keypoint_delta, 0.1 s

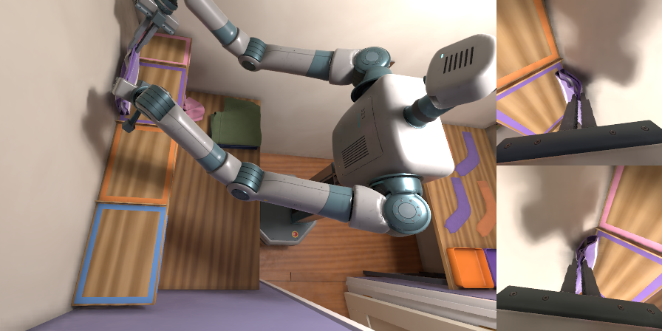R -278 685 670, -61 70 -38, 75 66 0, 11. L -282 689 484, -55 63 54, -75 -66 1, 8. Base. Camera 1202, 16 92 35, 98 -17 0

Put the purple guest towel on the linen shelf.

R506515499510508499505501499 L509515499512508501506501501 B500500500
